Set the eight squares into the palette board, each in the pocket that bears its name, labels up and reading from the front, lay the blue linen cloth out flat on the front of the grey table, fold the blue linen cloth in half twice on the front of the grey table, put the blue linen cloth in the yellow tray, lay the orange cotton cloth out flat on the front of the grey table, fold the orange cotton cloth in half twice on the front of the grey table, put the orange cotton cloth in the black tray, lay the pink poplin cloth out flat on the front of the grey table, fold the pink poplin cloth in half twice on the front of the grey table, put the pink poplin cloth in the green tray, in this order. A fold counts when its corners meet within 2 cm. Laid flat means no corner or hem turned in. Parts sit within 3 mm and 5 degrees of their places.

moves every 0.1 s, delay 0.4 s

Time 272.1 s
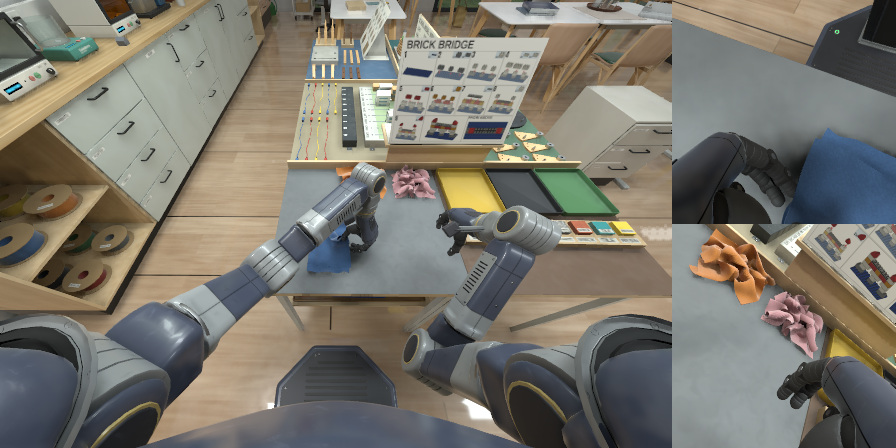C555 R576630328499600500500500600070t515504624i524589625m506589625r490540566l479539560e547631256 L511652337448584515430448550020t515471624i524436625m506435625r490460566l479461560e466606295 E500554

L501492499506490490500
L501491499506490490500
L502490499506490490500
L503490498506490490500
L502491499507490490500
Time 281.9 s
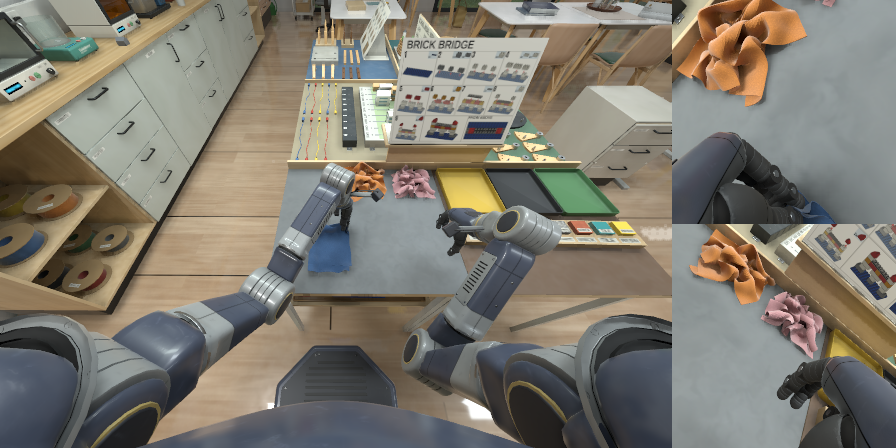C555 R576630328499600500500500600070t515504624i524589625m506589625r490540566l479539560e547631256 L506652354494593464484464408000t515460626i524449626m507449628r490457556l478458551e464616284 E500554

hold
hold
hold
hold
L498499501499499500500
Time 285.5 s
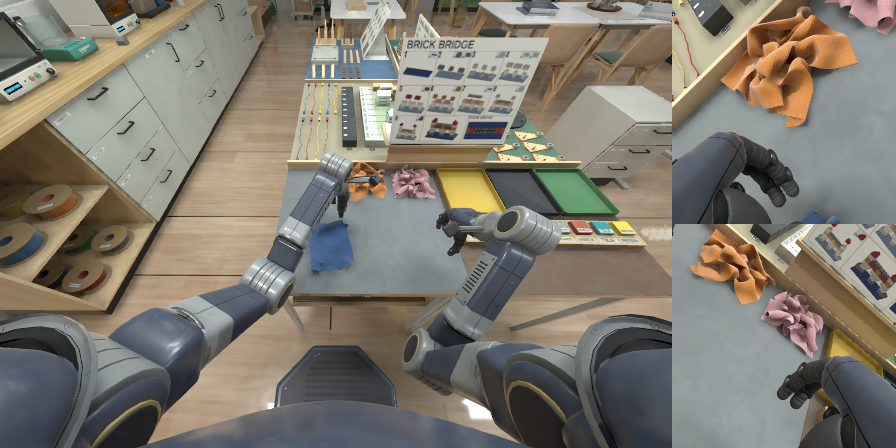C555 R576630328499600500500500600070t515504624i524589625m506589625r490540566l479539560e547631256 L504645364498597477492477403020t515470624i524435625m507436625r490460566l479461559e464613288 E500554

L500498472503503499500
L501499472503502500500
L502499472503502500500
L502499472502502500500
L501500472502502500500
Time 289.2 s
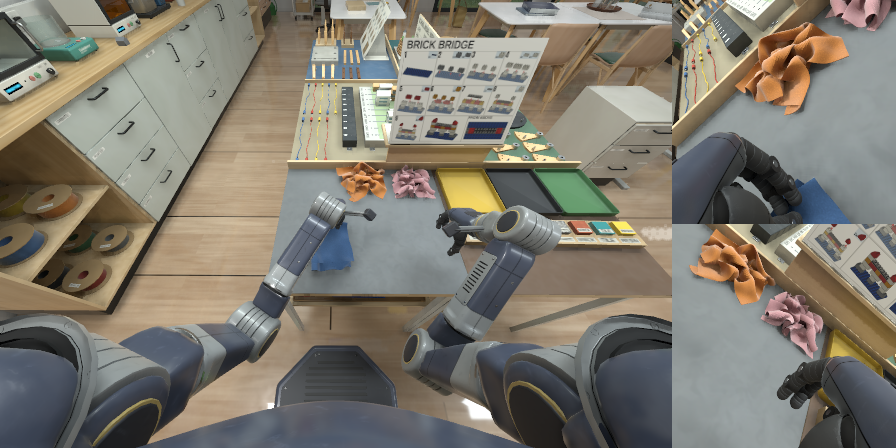C555 R576630328499600500500500600070t515504624i524589625m506589625r490540566l479539560e547631256 L501652357500600500490500401002t515462624i523444625m506444625r490460566l479461560e456626269 E500554

hold
L500489500
L500479499
L500476493
L502479486
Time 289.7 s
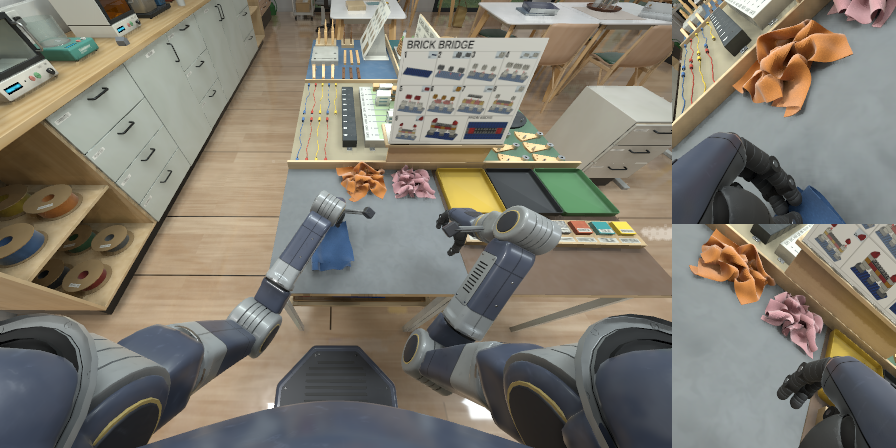C555 R576630328499600500500500600070t515504624i524589625m506589625r490540566l479539560e547631256 L502655359500600500490500401002t515462624i523444625m506444625r490460566l479461560e456626271 E500554

L504486479500501500500
L506494474
L505499473500501500500
L505499473500502500500
L505497472
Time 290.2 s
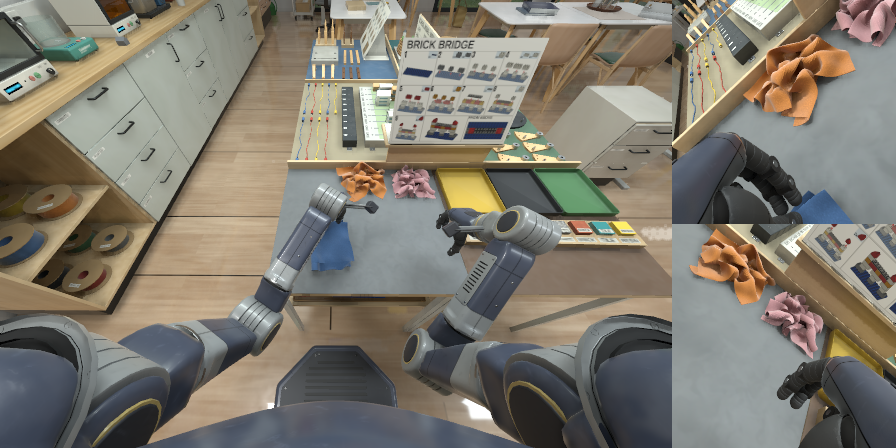C555 R576630328499600500500500600070t515504624i524589625m506589625r490540566l479539560e547631256 L502645356500600500489500401002t515462624i523444625m506444625r490460566l479461560e457625272 E500554

L506496471499501500500
L506497471499502500500
L504498472
L503498476
L503498481500501501500
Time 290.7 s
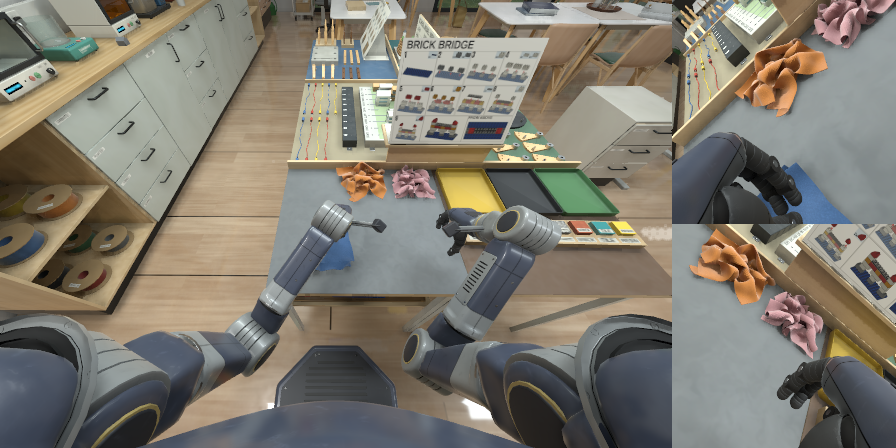C555 R576630328499600500500500600070t515504624i524589625m506589625r490540566l479539560e547631256 L506644341500600500487500401002t515462624i523444625m506444625r490460566l479461560e455628264 E500554

L501499489
hold
hold
hold
L499501499500502499500t500509500i500492500m500492500
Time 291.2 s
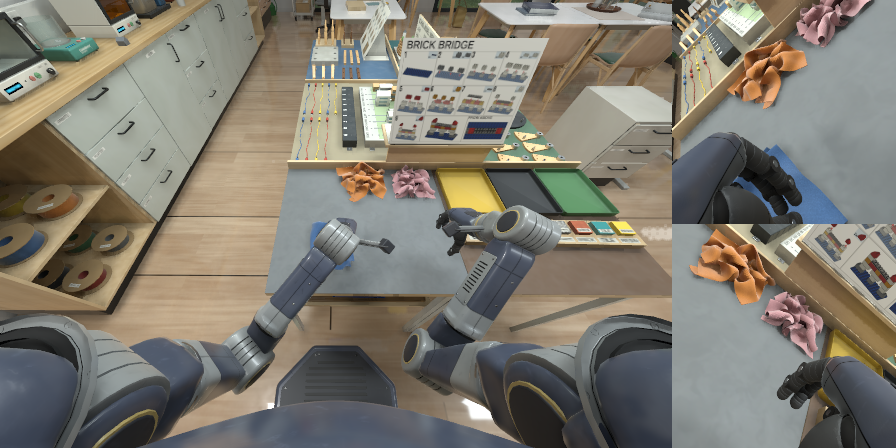C555 R576630328499600500500500600070t515504624i524589625m506589625r490540566l479539560e547631256 L508643329499600500485500401002t515462624i523444625m506444625r490460566l479461560e454631257 E500554

L498504498501505499500t500517500i500485500m500483500
L498508497502509499500t500519500i500483500m500482500
L497510497503512499500i500488500
L497511497504513499500
L496512498504513499500
L497513498502510499500
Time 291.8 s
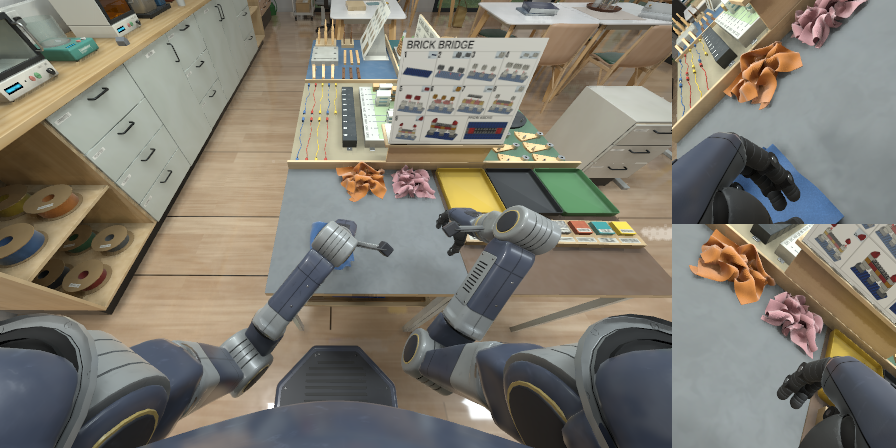C555 R575630328499600500500500600070t515504624i524589625m506589625r490540566l479539560e547631256 L508644328500600501481501402019t515470625i523436625m506436625r490460566l479461560e452631255 E500554

L498513498501505499500
L499513499501502500500
L500512499
L500509499
L499506499
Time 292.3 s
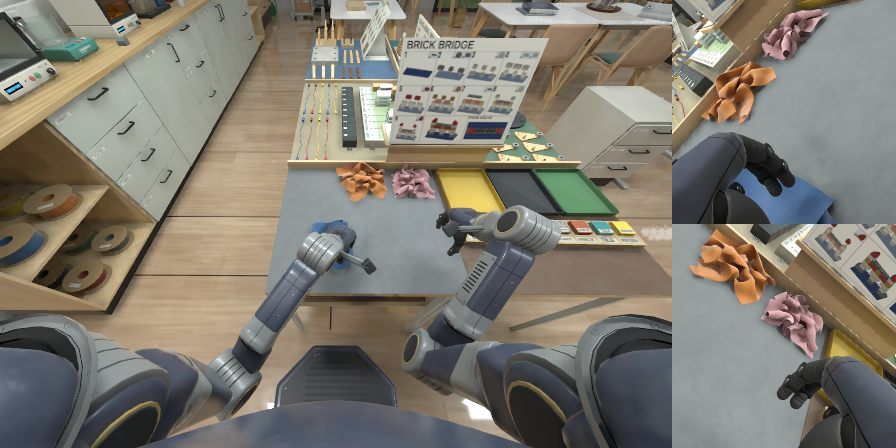C555 R576630328499600500500500600070t515504624i524589625m506589625r490540566l479539560e547631256 L506650328502600506460506409043t515483624i523425625m506424625r490460566l479461560e448632247 E500554

hold
hold
hold
L499499498t500496500i500501500m500501500
L498500497t501487498i500505499m500505499r500500498l500500499
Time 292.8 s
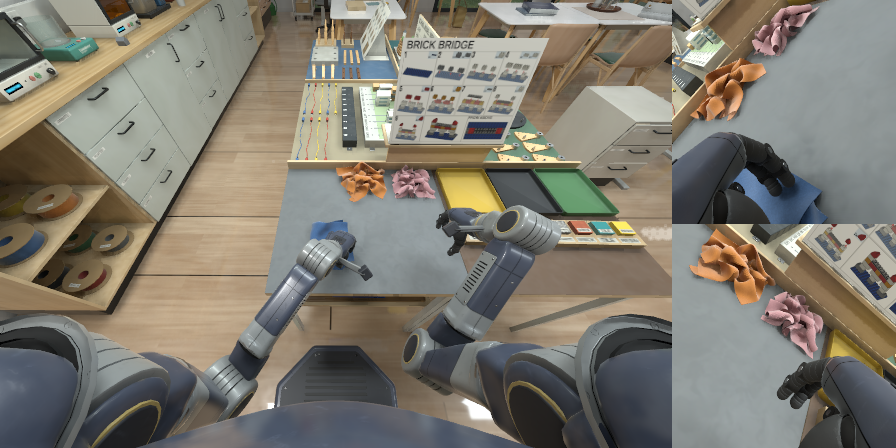C555 R576630328499600500500500600070t515504624i524589625m506589625r490540566l479539560e547631256 L506656327502600506458507409043t515483624i523425625m506424625r490460566l479461560e447633244 E500554

Lt500496500i500502500m500502500r500499500l501500500
Lt500489498i500506499m500506499r500500499l500500499
Lt499504501i500500501m500500501r500500501l500500501
hold
Lt500503501i500501501m500501501
L499499497t501493499i500504499m500504499l500500499
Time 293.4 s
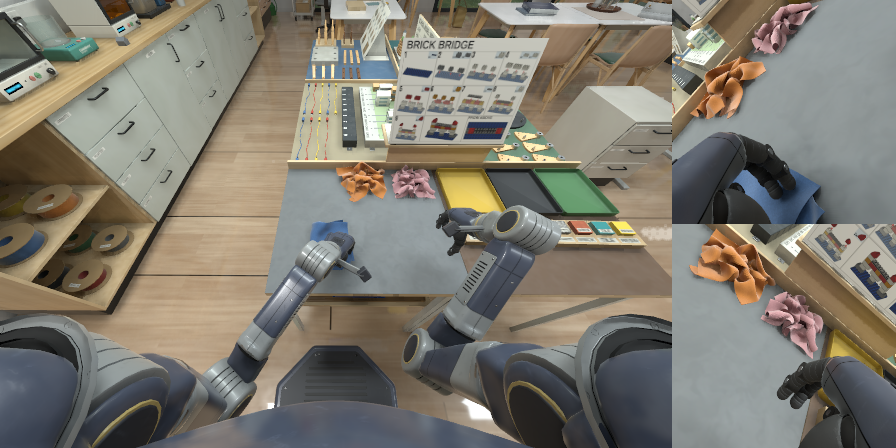C555 R576630328499600500500500600070t515504624i524589625m506589625r490540566l479539560e547631256 L506656327502600506458507409032t516475624i524428625m506428625r490460565l479461559e446633243 E500554

L498499495t501482496i499509498m500509497r500500497l500500497
Lt502479494i499510497m499510496l501500497
L499499498t501489497i499506499m500506499r500500497l501499497
Lt499514504i501495502m500495503r500500502l500500502
Lt498518505r500500502l500500502
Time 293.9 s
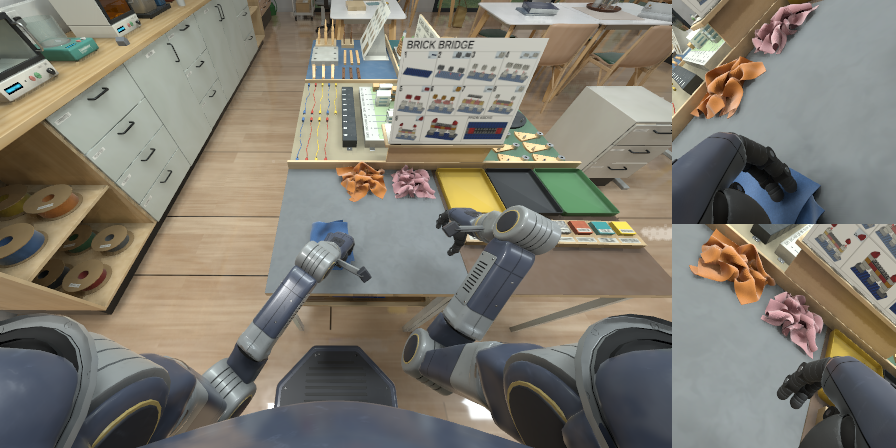C555 R576630328499600500500500600070t515504624i524589625m506589625r490540566l479539560e547631256 L506656326502600506458507409025t516472624i523432625m506432625r490460566l479461559e446633243 E500554

Lr500500502
Lt500501500i500502500m500502500r500500501l500500501
L499500497
hold
hold
